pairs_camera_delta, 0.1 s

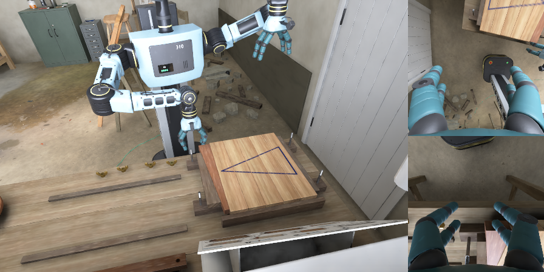R -46 35 974, 8 86 50, 98 -16 11, 61, tips 19 -38 131, 19 39 131, -19 38 131, -19 -38 131. L 267 -327 876, 6 78 62, -93 27 -25, 112, tips 19 66 131, 19 -66 131, -19 -66 131, -19 66 131. Base. Camera 676, -6 -78 -62

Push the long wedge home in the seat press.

R: position x=+0 y=-2 z=-1 rotation rx=-0.1 ry=+0.3 rz=+0.2 grip=-1 thumb thumb_x=+0 thumb_y=-1 thumb_z=+0 index index_x=+0 index_y=+0 index_z=+0 middle middle_x=+0 middle_y=+0 middle_z=+1 ring ring_x=+0 ring_y=-1 ring_z=+0 | L: position x=+0 y=+0 z=+0 | base forward=+0 left=+0 turn_left=+0.0
